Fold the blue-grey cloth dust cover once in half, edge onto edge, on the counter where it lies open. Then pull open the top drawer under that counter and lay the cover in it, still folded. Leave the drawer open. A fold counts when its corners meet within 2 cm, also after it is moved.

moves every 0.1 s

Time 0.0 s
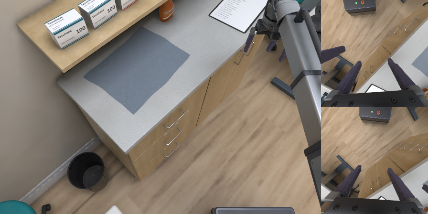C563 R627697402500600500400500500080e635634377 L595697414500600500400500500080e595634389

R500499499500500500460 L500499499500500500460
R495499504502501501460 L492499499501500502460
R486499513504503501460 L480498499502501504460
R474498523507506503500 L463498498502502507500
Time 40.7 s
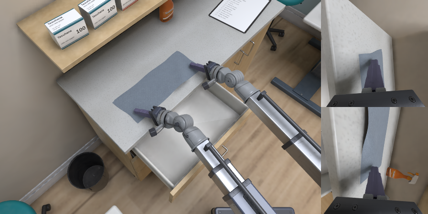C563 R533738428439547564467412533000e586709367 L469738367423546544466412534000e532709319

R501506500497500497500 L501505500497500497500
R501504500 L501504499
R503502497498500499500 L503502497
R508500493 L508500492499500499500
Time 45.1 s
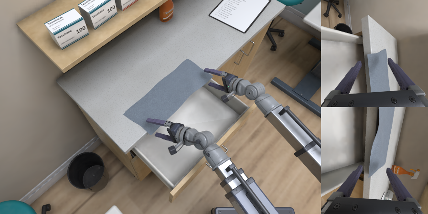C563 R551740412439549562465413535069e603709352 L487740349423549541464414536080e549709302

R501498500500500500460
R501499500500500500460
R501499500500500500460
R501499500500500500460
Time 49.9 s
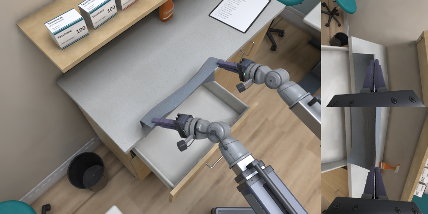C563 R557704403438547563466412533002e608674343 L491704338418547533464414535002e554674296

R512495481 L509495477493485505500
R511496484501500501500 L508495480493487504500
R508497489 L505496485495491503500
R505498495501501500500 L503498492
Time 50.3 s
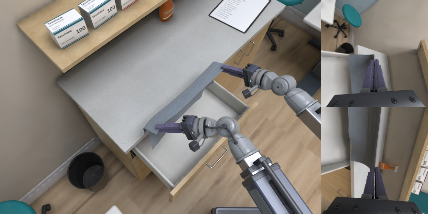C563 R560703397437546562468411532002e612674337 L494703332413545518463415537002e560674298

hold
L499499498
hold
hold
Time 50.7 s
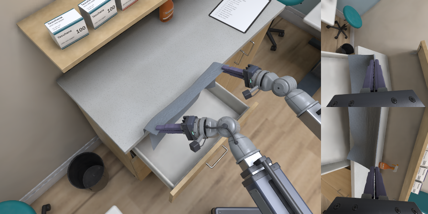C563 R560703396437545563468411532002e613674336 L494703332413545517463415537002e560674298

hold
hold
hold
hold
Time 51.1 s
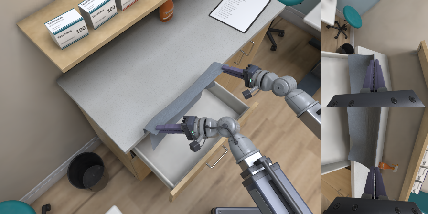C563 R560703396437545563468411532002e613674336 L494703332413545517463415537002e560674298

hold
hold
hold
hold
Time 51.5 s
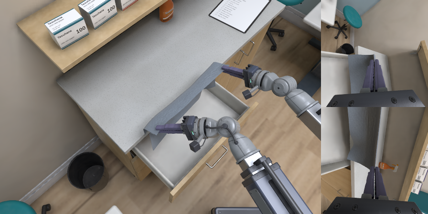C563 R560703396437545563468411532002e613674336 L494703332413545517463415537002e560674298

hold
hold
R502502502 L500501499
R502507502e500508501 L500507499e499508502
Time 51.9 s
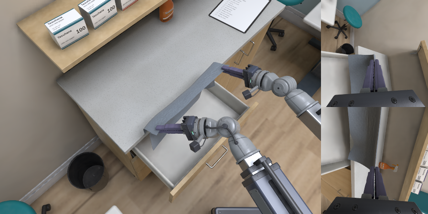C563 R560703396437545563468411532002e613674336 L494703332413545517463415537002e560674298

R502514502e500515501 L500514499e499515502
R502521502e500521501 L499521499e498521502
R502527501e500524501 L499527499e498524502
R502532501e499526502 L499532499e497526503
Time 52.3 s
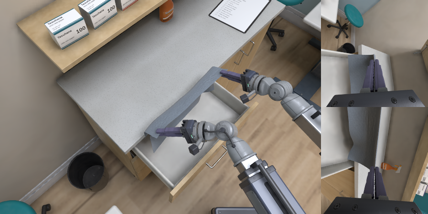C563 R560712396437546563467411532002e613681336 L494712331413546517462415537002e560681298

R502530502e499525502 L499530499e498525503
R502528502e499525502 L499528499e498525502
R502527502e500525501 L499527499500499502500e498525502
R502527502e500525501 L499526499e499525502
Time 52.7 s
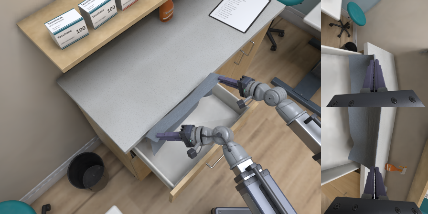C563 R560722396437547562467412533002e612691336 L494722331413547517461415537002e560691298

R502527502e500525501 L499527500e499525502
R502526502e500525501 L500526500e499525501
R502526502e500525501 L500526499e499525501
R502527502e500525501 L499526499e499525500
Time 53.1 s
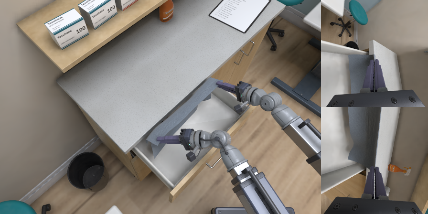C563 R560732397437547562467412533002e612701336 L494732332413547517461415537002e560701299

R502527501e500525501 L499526499e499525501
R502527502e500525501 L499526499e499525501
R502524502e500525500 L499524499e500525500
R502519502e501524500 L499519499e500524500
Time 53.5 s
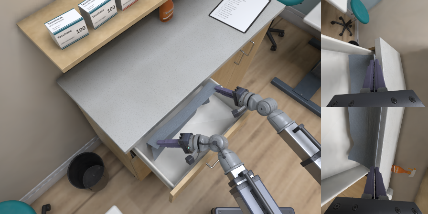C563 R560742396437546562467411533002e612711336 L494742332413546517462415537002e560711299

R502512502e501517499 L499512499e500517500
hold
hold
hold
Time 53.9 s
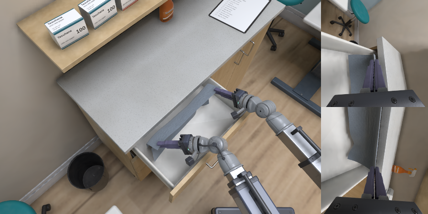C563 R560744397437545563468411532002e613716336 L494744331413545517463415536002e560716298

hold
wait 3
R498499505 L496499504501502500500
R493499509 L491499508503505499500
R488500514 L486500513506509498500
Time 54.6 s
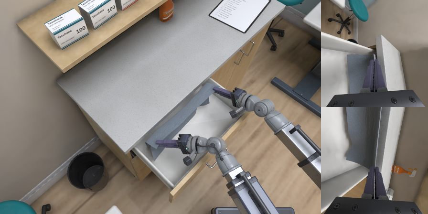C563 R558744398437545563468411532002e611715337 L492744333414546522464414536002e559715298

R486503517499500499500 L484502514507512496500
R490510513496500496500 L488509510504512494500
R497517506494500493500 L496516503499510491500
R506522496491501491500 L505522495494506489500
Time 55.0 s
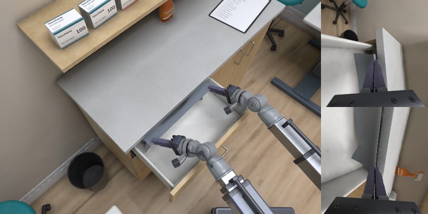C563 R555749402439552560463415536002e606716343 L489749336422552535461416538002e552716294

R513526490489501489500 L511525489490503488500
R517528486488501488500 L514527486489502487500
R518528485488500487500 L515528485489502486500
R517527485488500487500 L516527484489502485500
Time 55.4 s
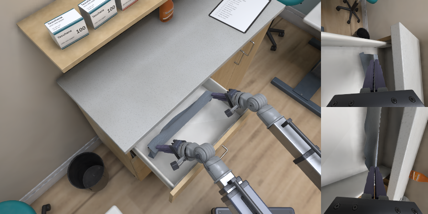C563 R560759397449569551451427548002e606716343 L494759331433569529449430550002e550716293

R516525485487500487500 L516525484488502486500
R516523486487501488500 L515523485487501486500
R516521486488501488500 L514521486487501487500
R515520487489500488500 L513520487487500487500
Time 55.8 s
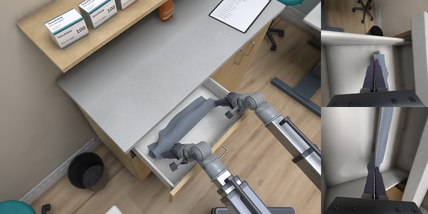C563 R566768391461583540441444559002e604715345 L500768326447583517439449561002e548715294

R514518487489500488500 L513518487487500487500
R514516488489500489500 L513516487486500487500
R514513489489500490500 L512513488486500487500
R513510489490500490500 L511510489487500487500
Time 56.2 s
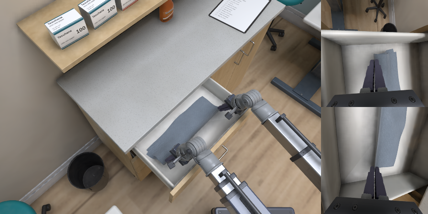C563 R570774387473592527435461565002e602716348 L504774321462592502432471568002e544716299

R512508490491500491500 L510508490488500487500
R509505492494501493500 L508505491490500489500
R507503494496501496500 L506503493492500492500
R505501497 L504501496
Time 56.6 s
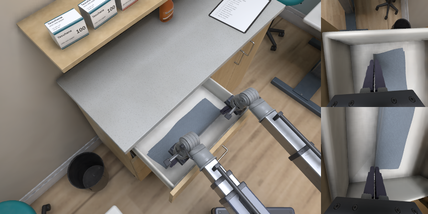C563 R573776383480596520433472568002e599715350 L507776318474596490430489570002e539715304

hold
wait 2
R501499501500500500517 L500498500500500500517
hold
hold
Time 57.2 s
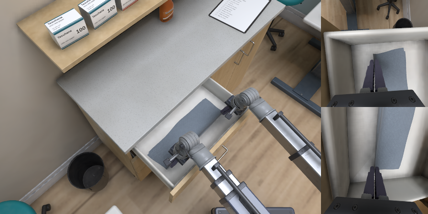C563 R574776383480596519432472568005e600716350 L508776318475596489429490570002e538716304

R501499500
hold
hold
hold
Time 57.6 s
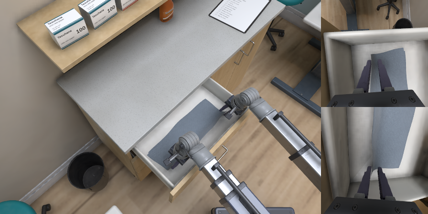C563 R574776383480596520432472568019e600716350 L507776318475596489430489570019e538716304

hold
R501499499 L501499500
R504499496495498503500 L505499496500500499500
R507499493490496506500 L508499492499500498500
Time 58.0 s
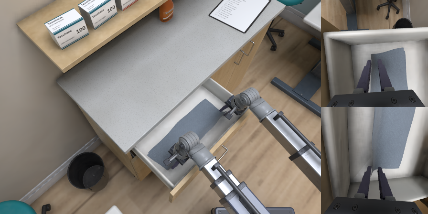C563 R574776383479596518432473568019e601716351 L508776318475596489430490570019e538716304

R509500493486496506500 L510500491496500496500
R507500493484497503500 L508500492494501494500
R505501496484498499500 L506500495495501494500
R503500497484499495500 L505500496498500496500
